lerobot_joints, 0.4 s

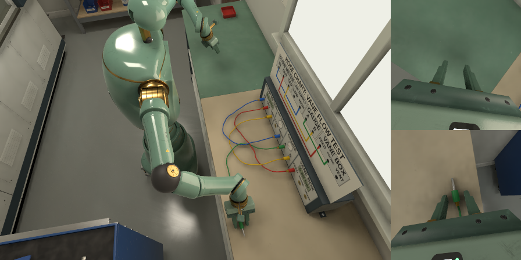R joints 5 95 -33 97 75 -70 132, 336 -664 836, 2 -50 -87, -100 -5 0, 38. L joints 114 64 -113 140 94 -101 135, 413 282 969, 38 18 -91, 42 -91 0, 38. Torso joints 303. Base. Camera 200 -803 1813, 1 54 -84, 99 -14 -8
{"right_j1.pos": 4.5, "right_j2.pos": 94.5, "right_j3.pos": -32.7, "right_j4.pos": 96.9, "right_j5.pos": 74.8, "right_j6.pos": -70.3, "right_j7.pos": 131.8, "right_grip.pos": 35, "left_j1.pos": 114.1, "left_j2.pos": 64.1, "left_j3.pos": -113.2, "left_j4.pos": 140.1, "left_j5.pos": 93.9, "left_j6.pos": -101.3, "left_j7.pos": 135.0, "left_grip.pos": 35, "t1.pos": 303.4, "forward.pos": 0.0, "left.pos": 0.0, "turn_left.pos": 0.0}

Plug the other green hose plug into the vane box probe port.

{"right_j1.pos": 4.4, "right_j2.pos": 94.7, "right_j3.pos": -33.0, "right_j4.pos": 96.8, "right_j5.pos": 74.5, "right_j6.pos": -69.5, "right_j7.pos": 131.3, "right_grip.pos": 5, "left_j1.pos": 114.1, "left_j2.pos": 64.0, "left_j3.pos": -113.2, "left_j4.pos": 140.1, "left_j5.pos": 94.0, "left_j6.pos": -101.3, "left_j7.pos": 135.0, "left_grip.pos": 35, "t1.pos": 303.4, "forward.pos": 0.0, "left.pos": 0.0, "turn_left.pos": 0.0}
